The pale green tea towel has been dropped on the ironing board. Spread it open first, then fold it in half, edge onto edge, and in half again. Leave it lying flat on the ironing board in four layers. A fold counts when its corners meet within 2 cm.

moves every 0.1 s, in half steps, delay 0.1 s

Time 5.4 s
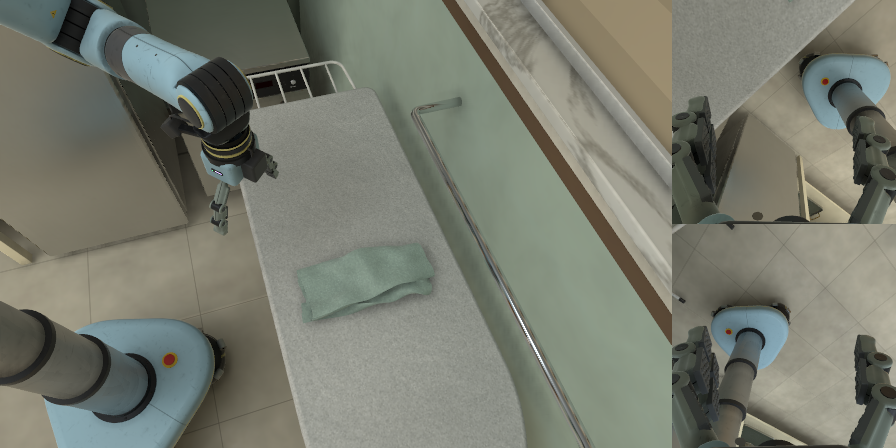C561 R443640187500600501453501412104e376609221 L473649342500600500453499412104e413609392

hold
R500504500 L500504500
R500516500e500516500 L500516500e500516500
R500532500e500534500 L498530501e501532502
R498546501e500546500 L498544501e500546500
R500554500e497548502 L500554500e496548498
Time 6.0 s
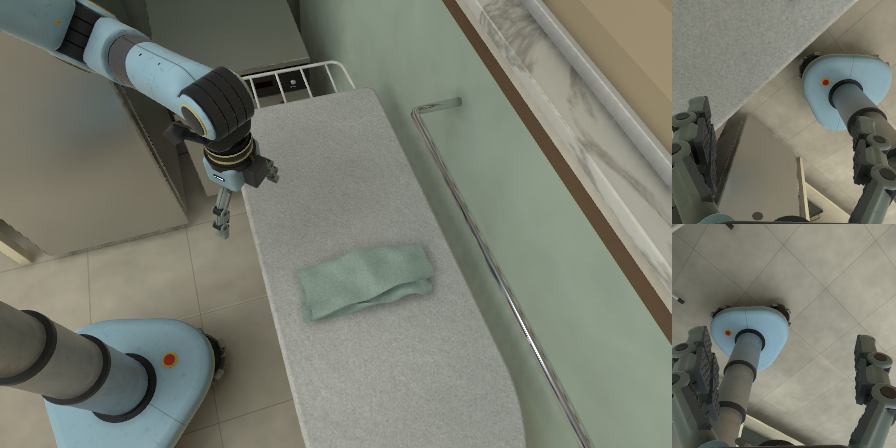C561 R443646187500600501453501412104e376615221 L473655342500600500453500412104e413615393

R500554500e497546502 L500554500e495548496
R498546501e498544501 L500546500e497544499
R500540500e500542500 L500540500e500542500
R500542500e500544500 L500542500e500542500
R500544500e500544500 L500542500e500544500
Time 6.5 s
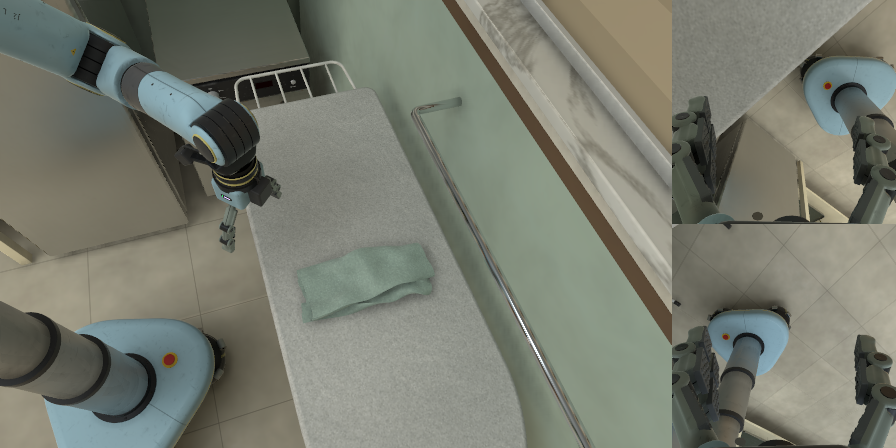C561 R443658187500600501453501412104e376626221 L473667342500600500453499412104e413626392

R500540500e500544500 L498540501e501542502
R500540500e500544500 L497540499e501542502
R500536500e502544499 L498536501e504542502
R498526501e502538499 L500526500e506534503
hold
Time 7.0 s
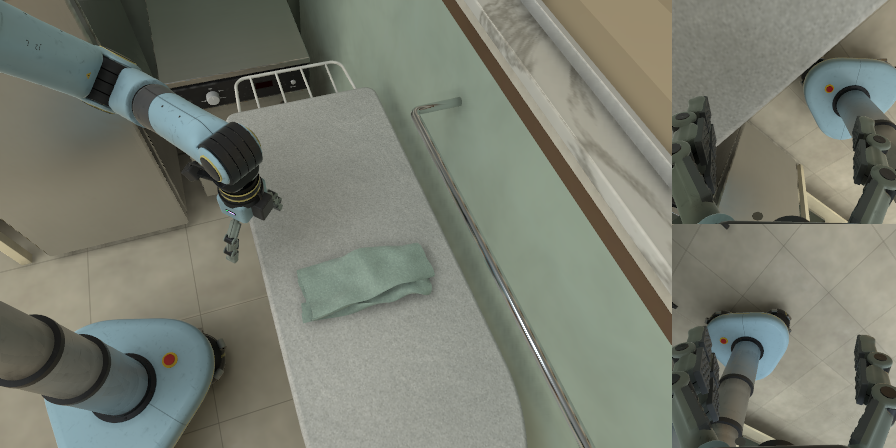C561 R443668187500600501453501412104e376637221 L473677342500600500453500412104e413637393

hold
hold
hold
hold
L530502496500510500500
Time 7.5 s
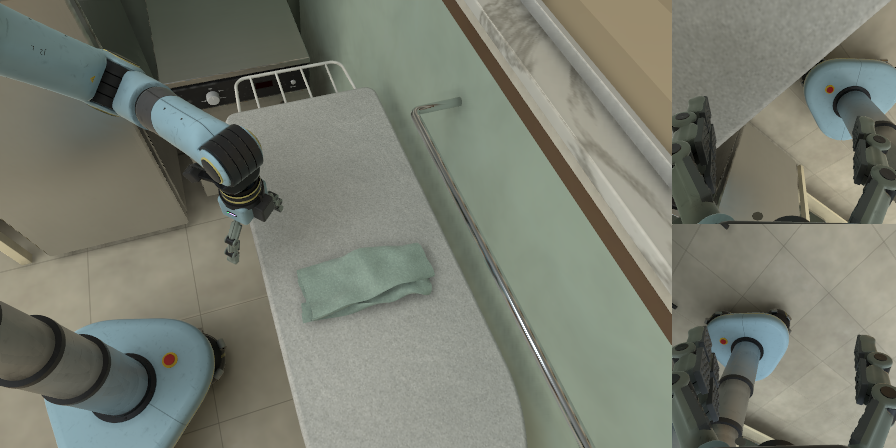C561 R443668187500600501453501412104e376637221 L473677342500600500453499412104e413637393

L563504493500524500500
L593504489502538499500
L605506490502550499500
L610504489502558499500
L611504488501562497500
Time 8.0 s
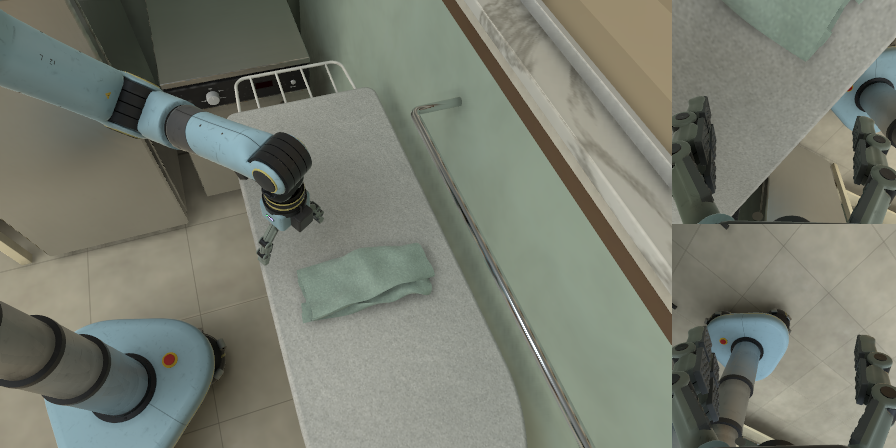C561 R443668187500600501453501412104e377637221 L495679339499600500426499433104e427638378

L611504488501560497500
L610508489501554497500
L601518490501540497500
L587534491501526497500
L553552495502514496500
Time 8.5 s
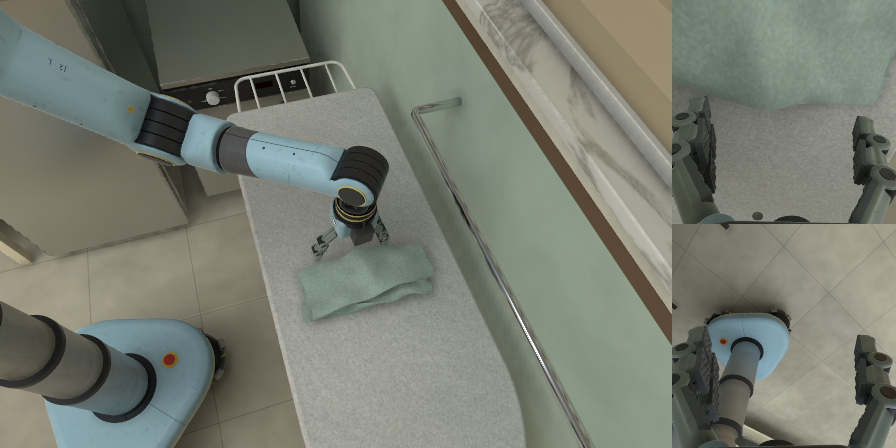C561 R443668187500600501453501412104e376637221 L521683336498600499405498468104e446631360

L522560499
L503556501
L499542503
L498524501
hold
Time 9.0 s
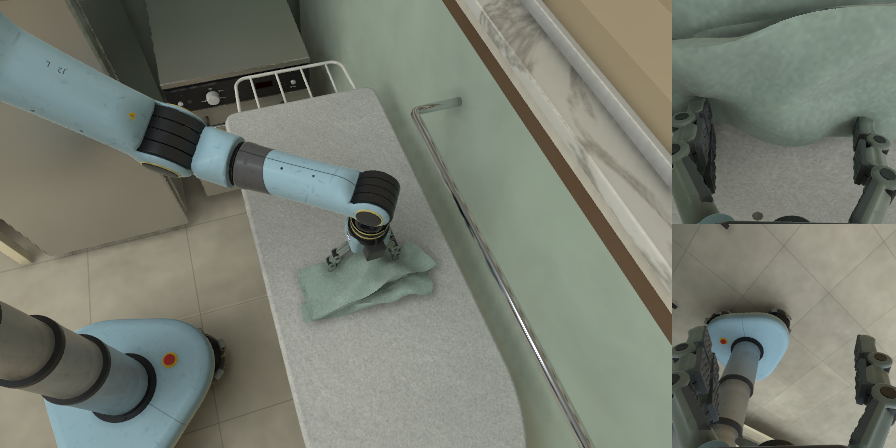C561 R443668187500600501453501412104e376637221 L524693336500600500404500471104e447630356

L498518501
hold
hold
L493512520
L487510540
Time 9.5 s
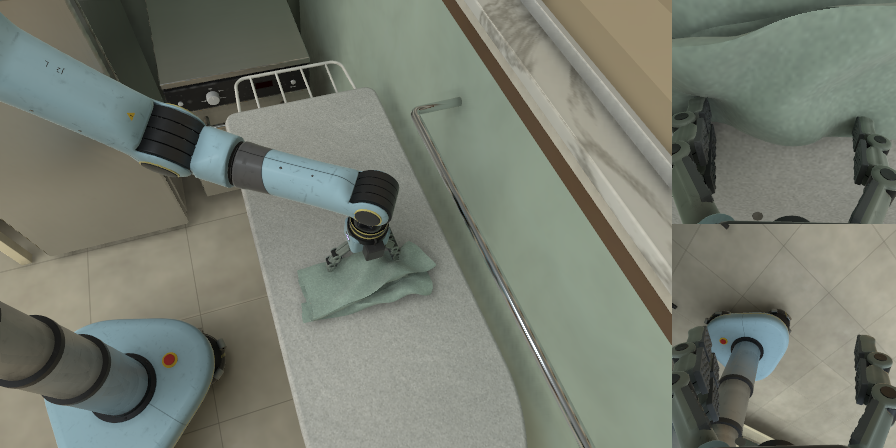C561 R443668187500600501453501412104e376637221 L524693336500600500404500471104e447630357

L479508568
L472508583
R499498503 L467506598
L467506605
L466506608
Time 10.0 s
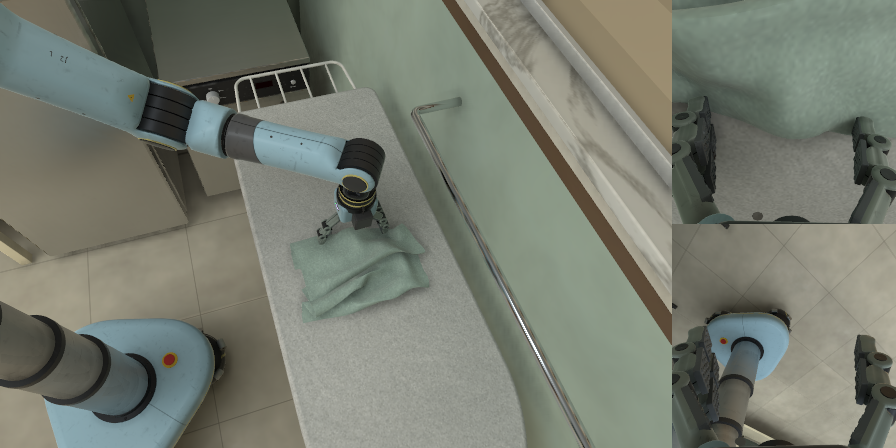C561 R443668187500600501453501412104e377637221 L518693356500600500405500470104e440631375

L466504608
L466504608
R501498502 L468504607
L468502607
L468502607
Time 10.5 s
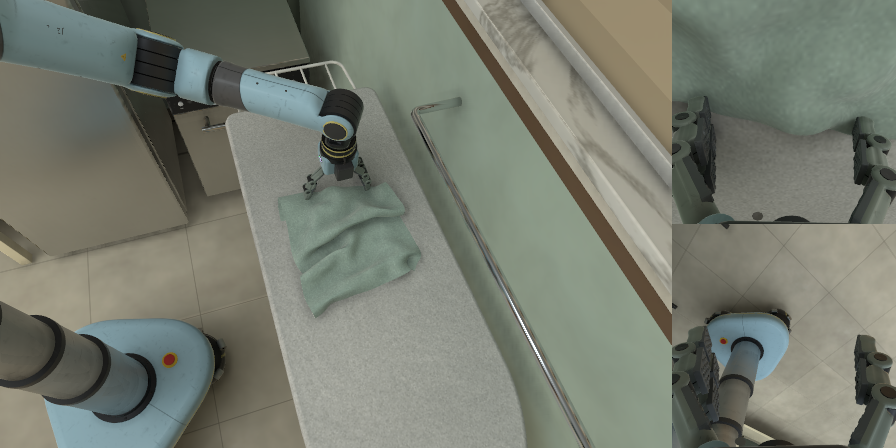C561 R443668187500600501453501412104e377637221 L510694381500600500404500470104e433624397

L468502607
L467502605
L467500605
L467500605
L468500604
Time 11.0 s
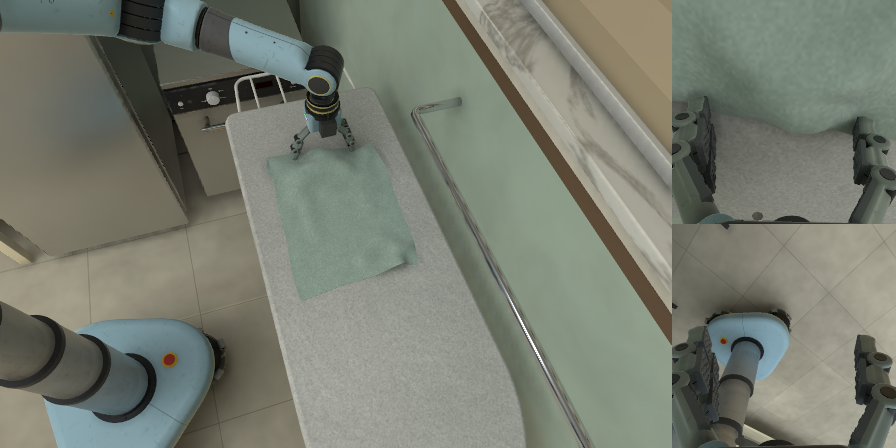C561 R443668187500600501453501412104e377637221 L502694407499600500405499470104e427611414

L470500596
L475498584
L478498573
L483498558
L486494543
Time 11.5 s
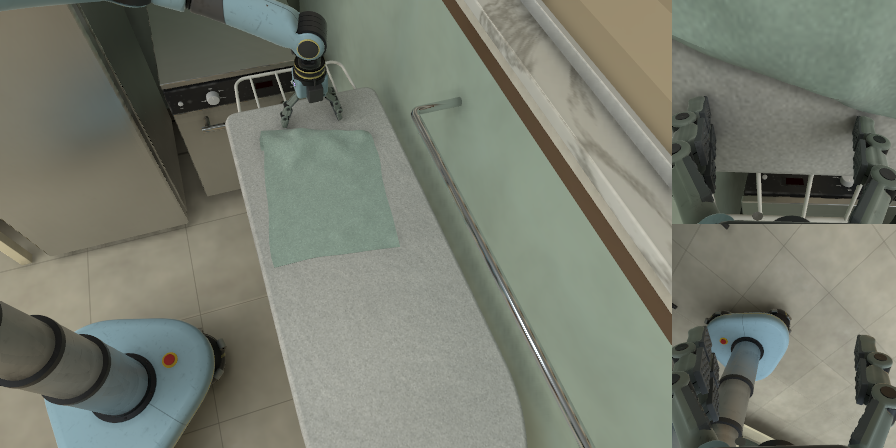C561 R443668187500600501453501412104e377637221 L496694428500600499405499470104e425602420

L493474523502500499500
L499452503
L510444469
L519450438
L527462415
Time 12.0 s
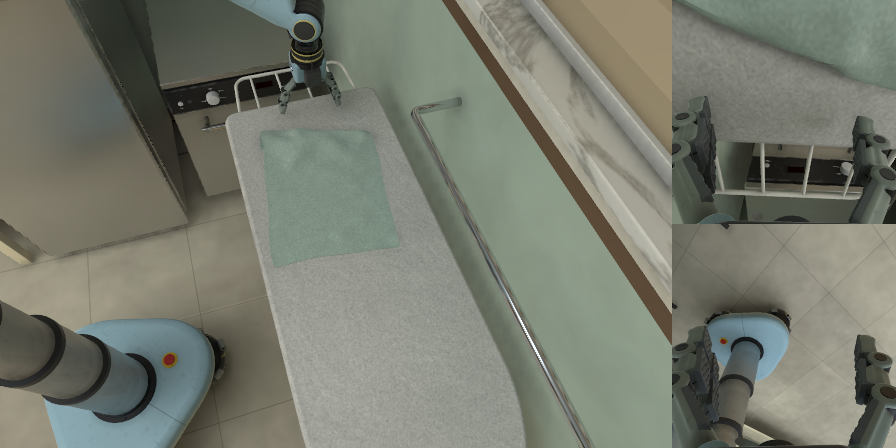C561 R443668187500600501453501412104e377637221 L497684425500600501405500470104e427589425

L531470406
L530478401
L530480401
L530480401
L529480402498500501500
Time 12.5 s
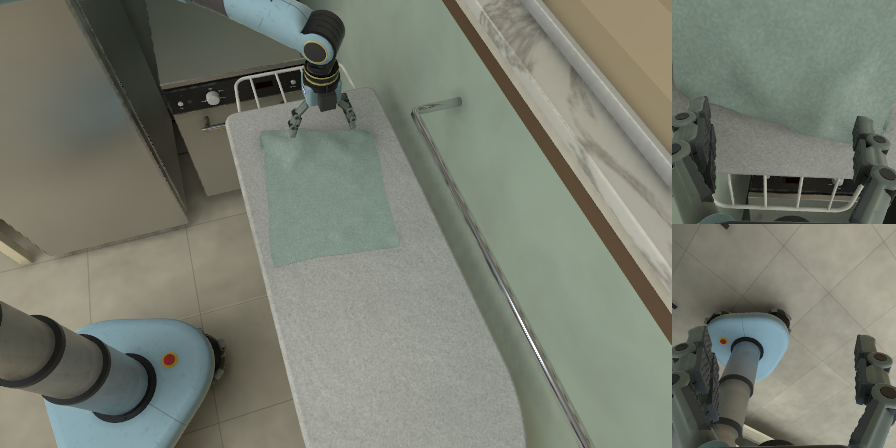C561 R443668187500600501453501412104e377637221 L505678401500600501405500470104e429602418

L526482410
L524484421
L519488438
L514490452
L507494473
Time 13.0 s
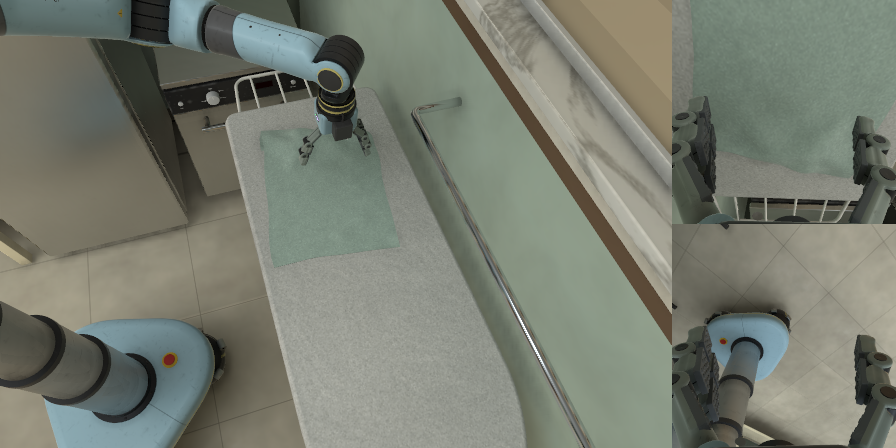C561 R443668187500600501453501412104e377637221 L510674382500600500404500470104e434615406

hold
L499500498
hold
hold
R500504500 L500498500
R500512500e500514500 Le501502506
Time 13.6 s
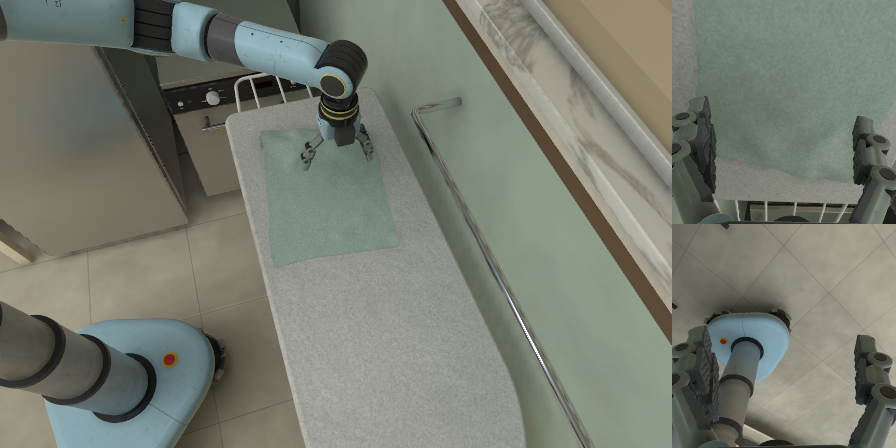C561 R443668187500600501453501412104e377637221 L511673381500600500404500470104e435615405

R498520501e500524500 Le502508511
R498528501e500534500 Le504512514
R500532500e500536500 L500496500e505512516
R499538498e500540500 Le505514516
R500540500e500542500 Le506514515
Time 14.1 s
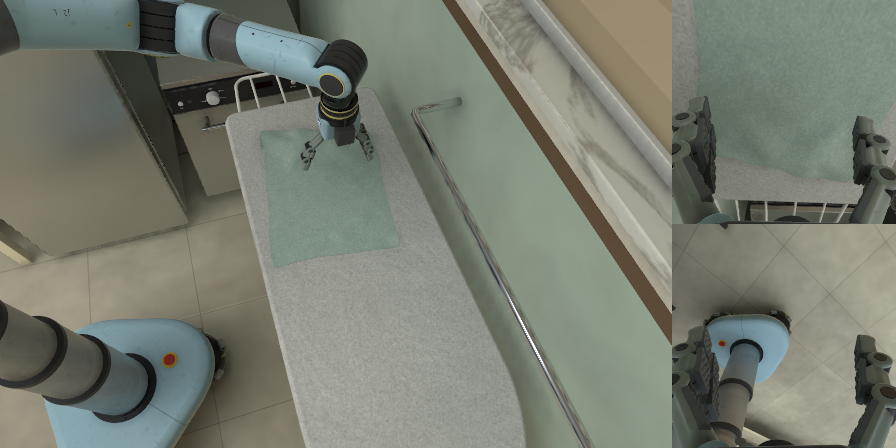C561 R443676187500600501453501412104e377645221 L511673381500600501404500470104e436619408

R500540500e500544500 Le506514515
R500540500e500542500 Le506514515
R500536500e500538500 L500500500e505512513
R500530500e500534500 L500500500e506510510
R500524500e500526500 Le504510507
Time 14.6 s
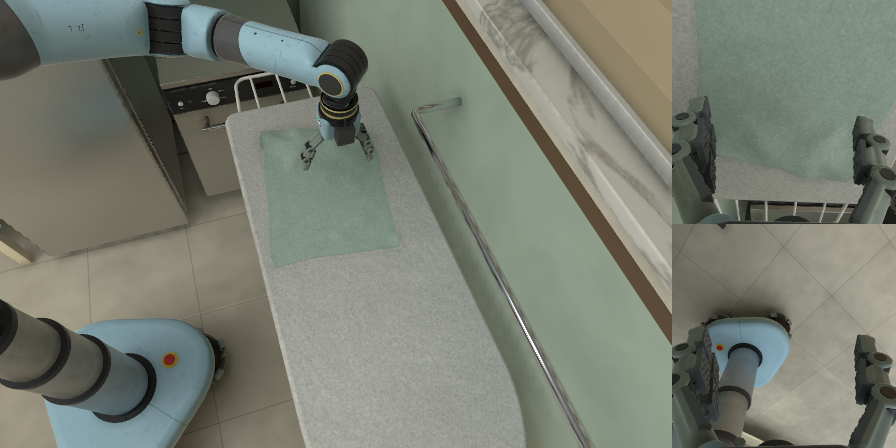C561 R443686187500600501453501412104e377655221 L511673381500600501404500471104e437622411

R500516500e500518500 L500500500
R500508500499500498500
hold
hold
R499500498
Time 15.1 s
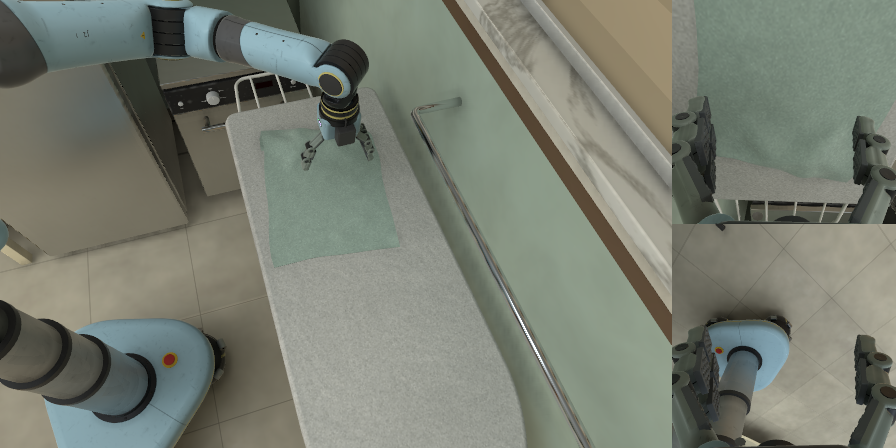C561 R443688187501600500453501412104e377658221 L511673381500600501404500471104e438623412

hold
L501500497
L499504475499502498500
L500510444497504499500
L500516417498508501500
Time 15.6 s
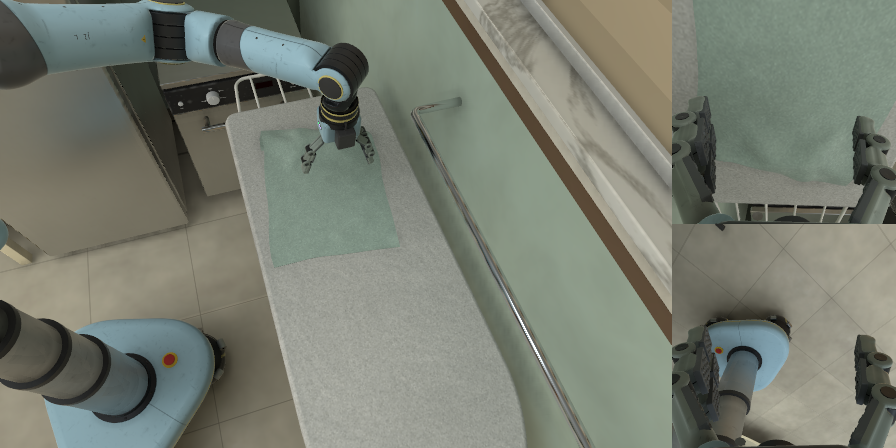C561 R443688187500600500453501412104e377658221 L511674376500600500404500472104e438627409

L502518401500512500500
L501520395500514500500
L500520393500514500500
L501530402500510500500
L500544417500508500500
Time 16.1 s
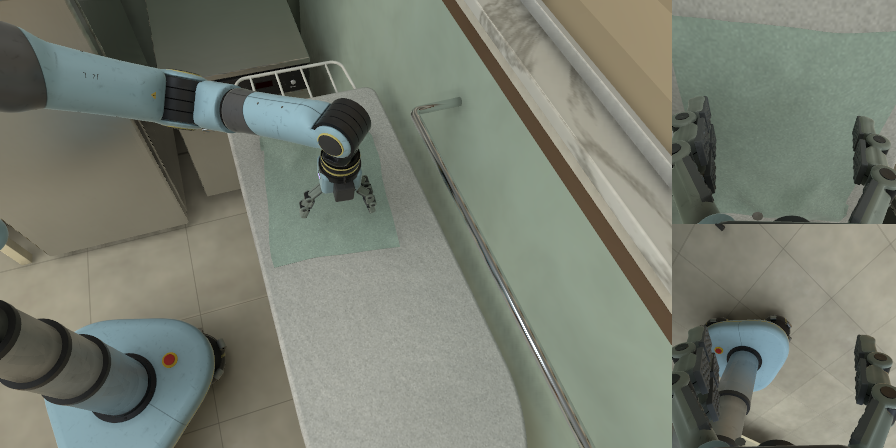C561 R443688186500600500453501412104e377658221 L511679350500600499402500482104e442646384

L499558447
L499562478
L498558497
L498546501
L501526502
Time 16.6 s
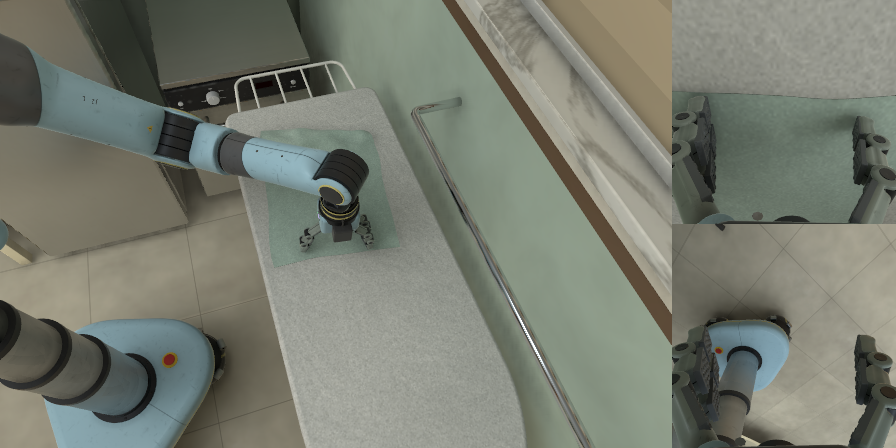C561 R443688187500600500453501412104e377658221 L511693343500600499401499484104e439652375

hold
hold
hold
R501500502 L505510481
L510510457502500499500
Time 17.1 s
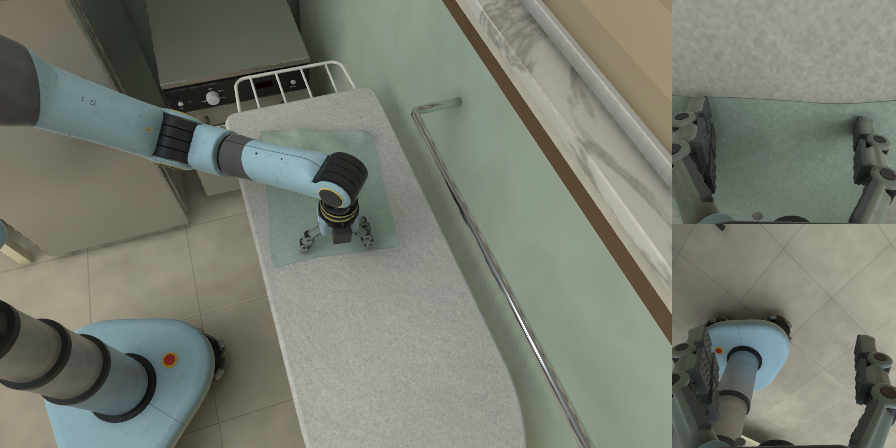C561 R443688187501600500453501412104e376658221 L511693343500600499401500484104e440652374

L519510429
L522510411
L525512395499498498500
R502500499 L526512390
L527512387500498500500
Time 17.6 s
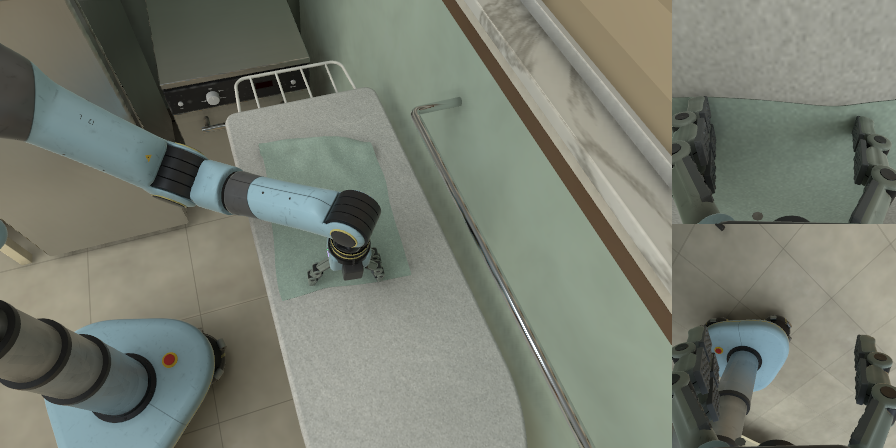C561 R443688187501600500453501412104e376658221 L517693322500600500401500483104e445653352

L527512384500498500500
L527512384
L526512385499498498500
L526514385499496498500
L526514385497496499500
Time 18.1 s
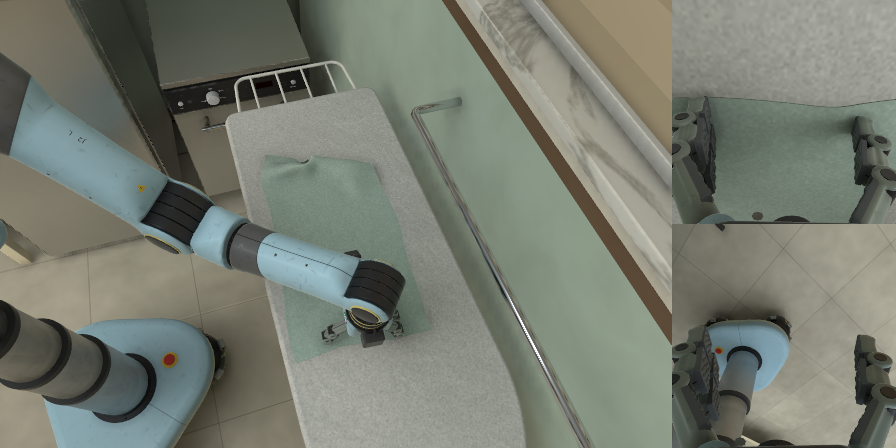C561 R443688187501600500453501412104e376658221 L524693294500600500402500481104e452642327

L527512387486498496500
L524510391474500492500
L522510404469500490500
L519510414469498490500
L516510428473498493500
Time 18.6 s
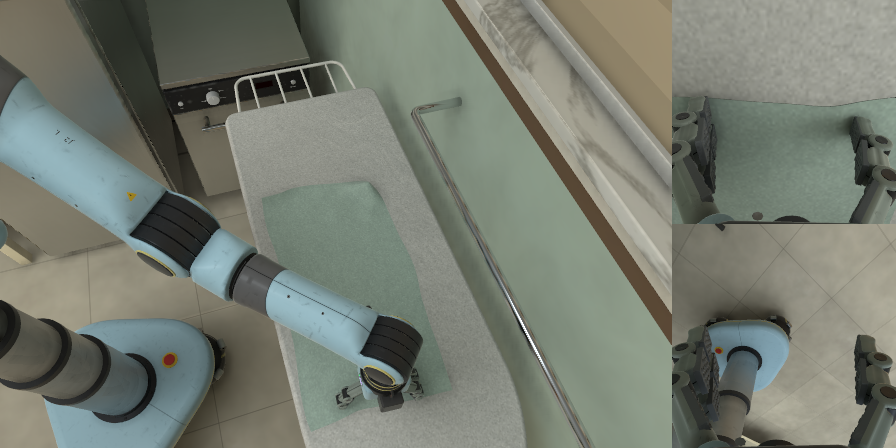C561 R443688187501600500453501412104e377658221 L530692269506598483402502479104e456630316

L512508445480498493500
L507490468491500496500
L500468493503500498500
L498450520517498502500
L490448546526498505500
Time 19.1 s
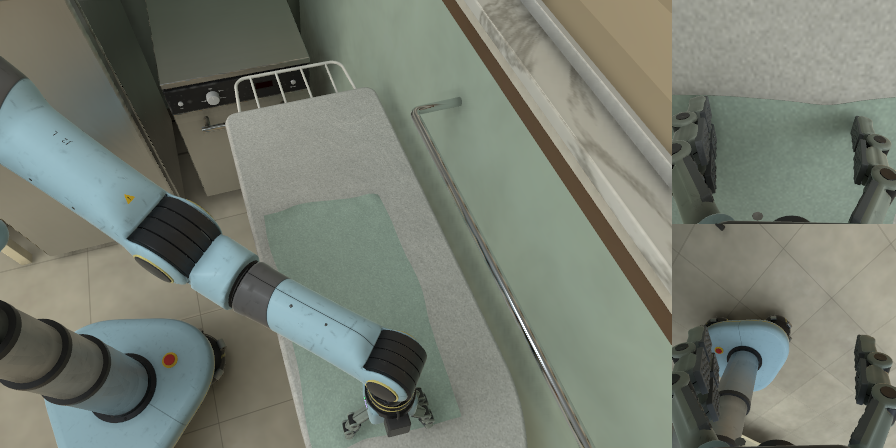C561 R444688186500600501453501412104e377658221 L531687263508598481402504479104e457628314

R498498501 L486458559529500511500
L486472564527500514500
L489480557518500510500
L491484547510500506500
R498500501 L491490528
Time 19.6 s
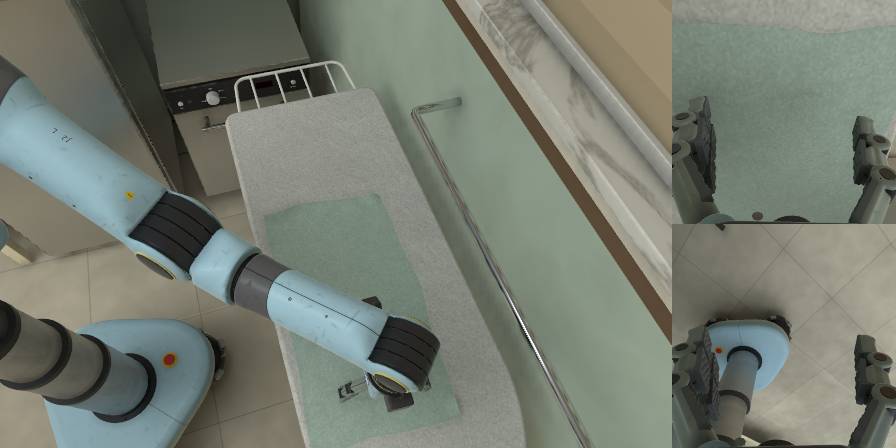C561 R443688186500600501453501412104e377658221 L528680277501600499402501479104e457629315

hold
hold
hold
L499498503
hold
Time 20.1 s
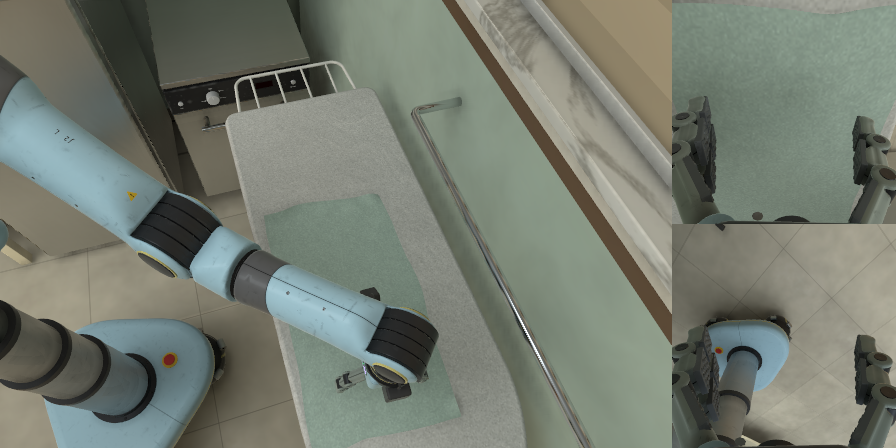C561 R443688186500600501453501412104e376658221 L528679279501600500402500479104e457629316

R498496501 L498496501
R500486500e500488500 L500488500e502484499
R500474500e500472500 L500474500e502468499
R500460500e500458500 L500458500e503452501
R498450501e500452500 L498450501e500450500
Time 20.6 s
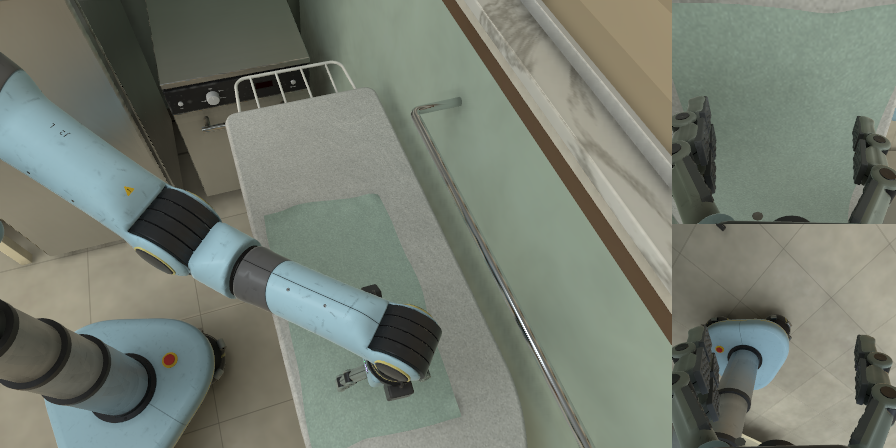C561 R443683186500600501453501412104e377653221 L528674279500600500402500479104e457624316

R498440501e503450498 L498440501e500448500
R500442500e503450498 L498442501e500450500
R500450500e502452499 L498450501e500450500
R500456500e500454500 L498456501e500450500
R498454501e500454500 L500454500e502450499
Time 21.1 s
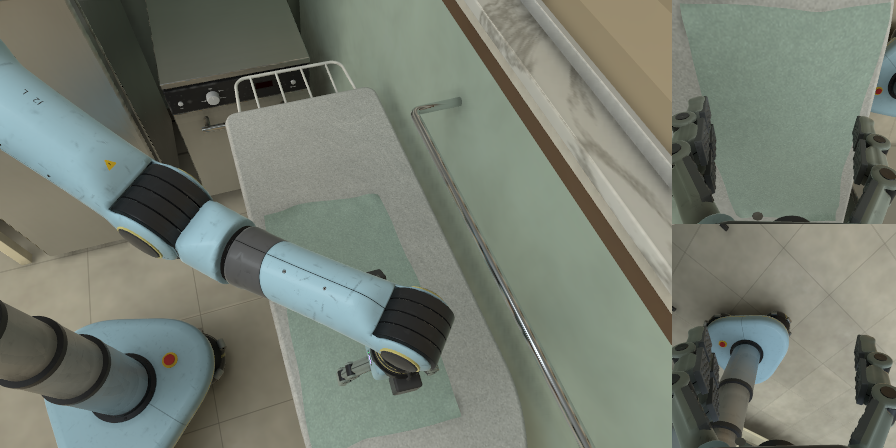C561 R444670186500600501453501412104e377640221 L528661279500600500402500479104e457611316

R498452501e500454500 L500454500e502452499
R498454501e500454500 L500456500e500452500
R500456500e500454500 L498456501e500454500
R500456500e500454500 L498454501e500454500
R500454500e500454500 L498452501e500454500
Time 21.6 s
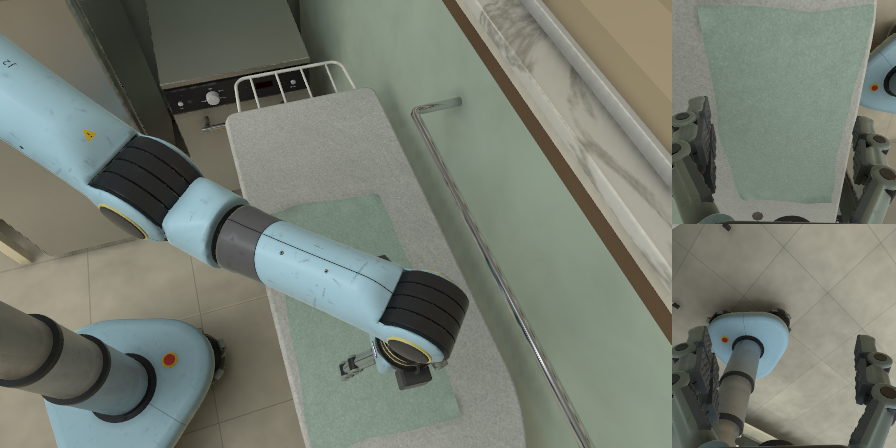C561 R443658186500600501453501412104e377628221 L528649279500600500402500479104e457599316

R498454501e500454500 L500454500e500452500
R498460501e498456501 L500460500e500452500
R498472501e497462502 L498472501e500458500
R500486500 L498486501
R498496501
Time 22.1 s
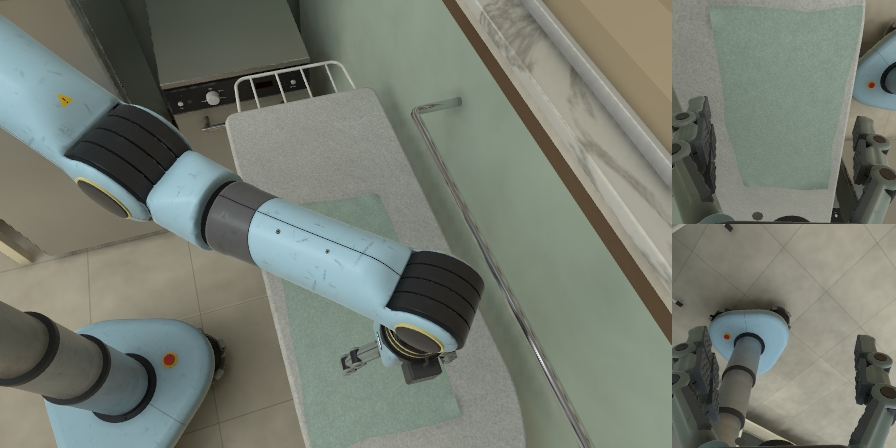C561 R443650186501600500453501412104e376618221 L528641279501600500402500479104e457589316

hold
hold
hold
L494518517500484500491
L491540536501466502479
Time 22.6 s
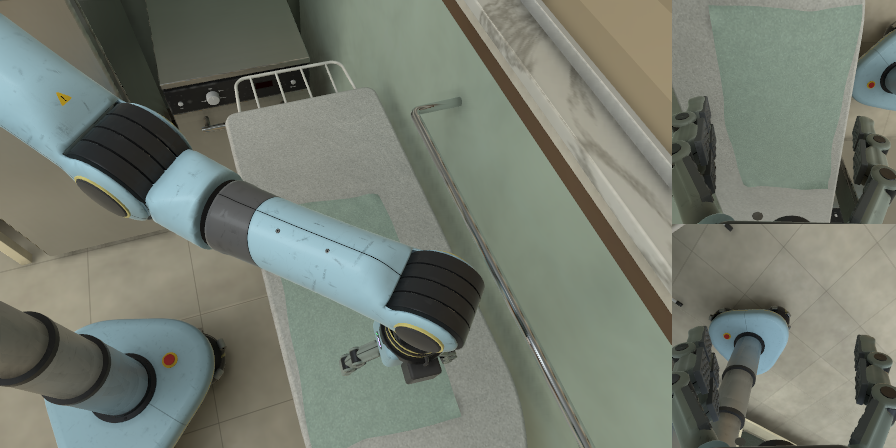C561 R443650186500600501453501412104e376619221 L528642279501600500403501476103e457590317

L488558551501450502500
L489558553500440500480
L486558552500432500500
L486554548500430500488
L489550544499430498500
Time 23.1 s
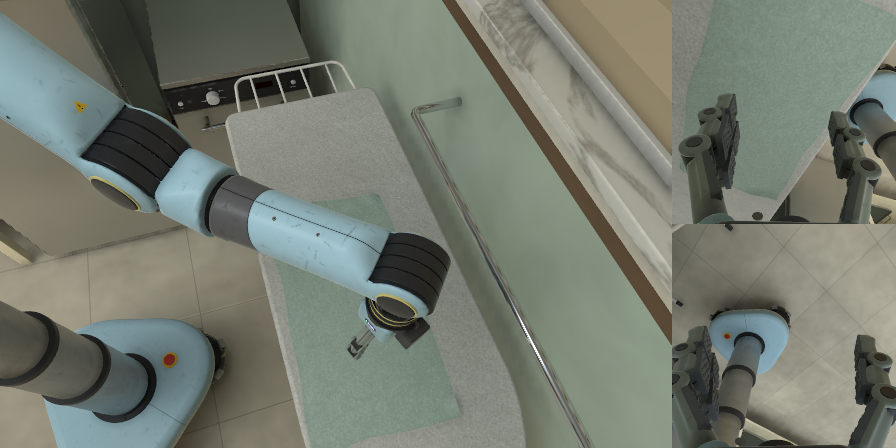C561 R443650187500600501453501412104e376619221 L525657292500600500429500430068e453601326

L490550546499432498487
L489550544500432500500
L489550544500432500493
L490552546500430500500
L489554548499432498500
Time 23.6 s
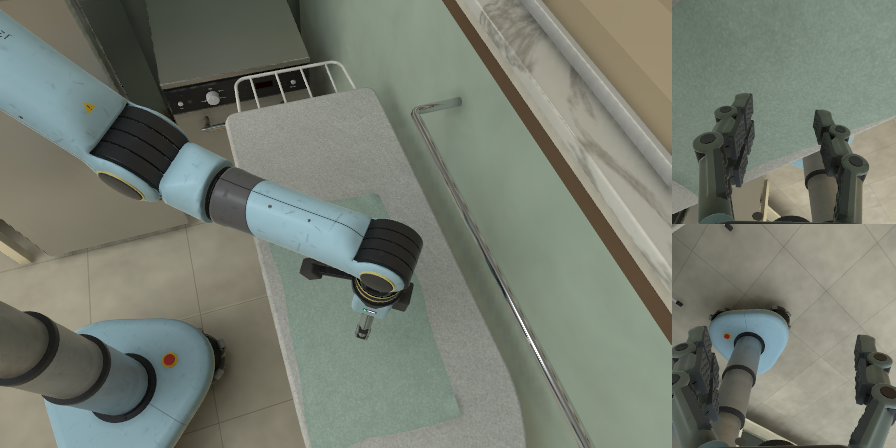C561 R443650187500600501453501412104e376619221 L523670303500600500482500402052e449608334

L489554548500438500500
L489550544499448498500
L490542538500460500500
L490534531500472500500
L496518516500486500500
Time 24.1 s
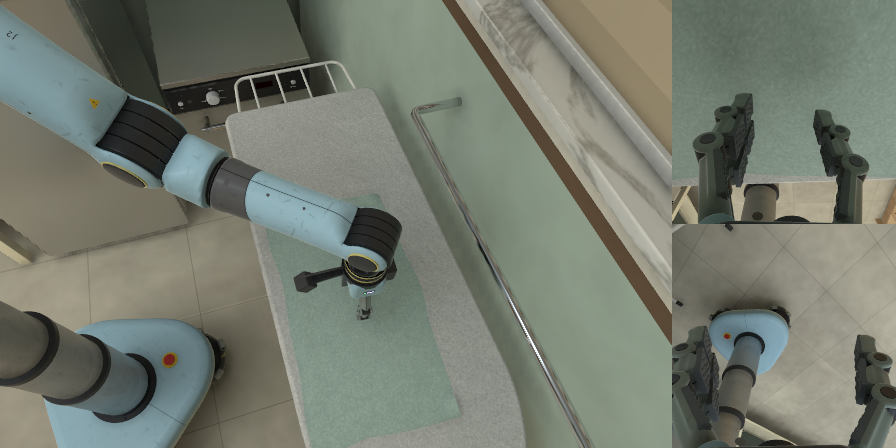C561 R443650187500600501453501412104e376619221 L520683313500600499524500403052e446612340

hold
hold
L498498501
hold
hold
L500520500
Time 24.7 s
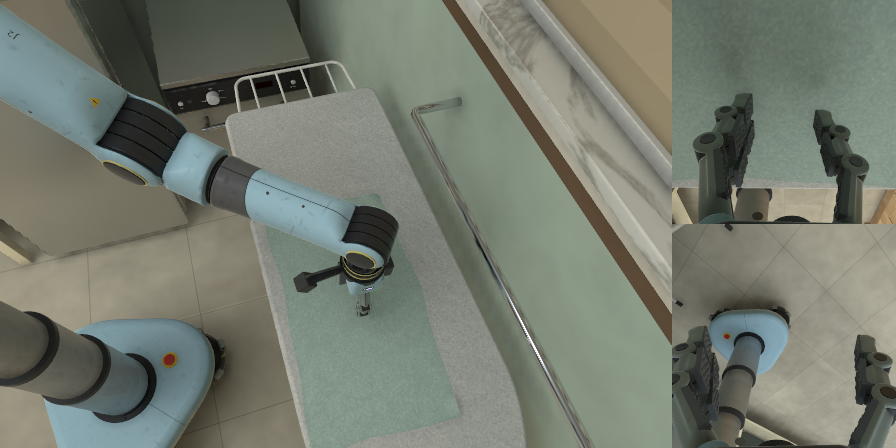C561 R443650187500600500453501412104e376619221 L520683314500600500526500403052e446612341

L500540500
L498544501
L500532500
L498518501
L498508501501500497491
